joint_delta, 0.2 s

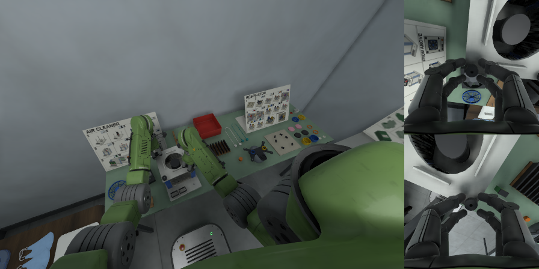R joints -15 -30 83 46 137 123 -151, 447 -100 175, 0 0 -100, 56 -83 0, 20, tips 18 -18 146, 18 19 146, -18 18 147, -18 -17 146. L joints -13 32 6 68 130 134 155, 593 76 175, 0 0 -100, -98 -19 0, 20, tips 19 18 146, 18 -18 146, -18 -18 146, -18 18 147. Torso joints 847. Base. Head -21 52. Camera 105 -27 887, 58 -22 -79, -35 -94 0

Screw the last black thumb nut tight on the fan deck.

R501500499500501500499499t500500500i500500500m500501500r500500500 L500500499499501499501501t500500500i500500500m500500500r500500500 B500500500 E500500
